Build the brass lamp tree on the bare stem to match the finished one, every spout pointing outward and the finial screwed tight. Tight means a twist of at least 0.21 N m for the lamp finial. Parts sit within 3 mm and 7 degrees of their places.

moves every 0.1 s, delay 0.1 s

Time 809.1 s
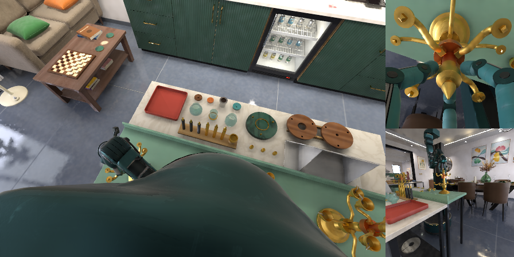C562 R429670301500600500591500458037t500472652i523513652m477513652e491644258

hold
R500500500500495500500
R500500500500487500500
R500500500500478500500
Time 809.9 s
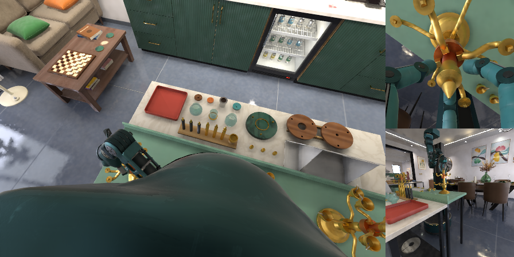C562 R429670301500600500600500497041t500471653i525514652m476514653e490643260

R500500501500465500500
R500500500500469500500
R500499500500473500500
R500499500499481500500
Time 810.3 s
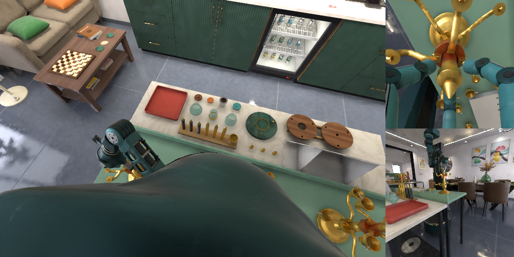C562 R429670301500600500589500545041t500471653i525514652m476514653e486641266

hold
hold
hold
Rt500505500i496498500m504497500
hold
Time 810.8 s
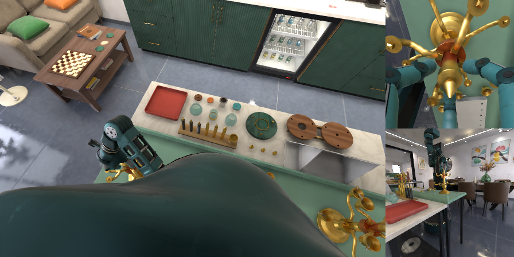C562 R429670301500600499581501559041t500471653i525514652m476514653e484640268

Rt500505500i496498500m505497500
Rt500505500i496498500m505497500
Rt500505500i496498500m505497500
Rt500501500i499500500m501499500
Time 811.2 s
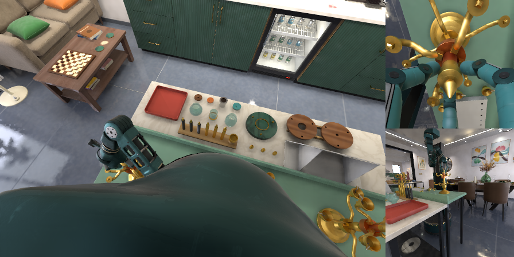C562 R429670301500600499581501559030t500477653i521512653m481511653e484640268

Rt500507497i492495496m508495496
Rt500513494i484491492m516491491
Rt500517491i479488488m521488487
Rt500516492
R500500500501503500500
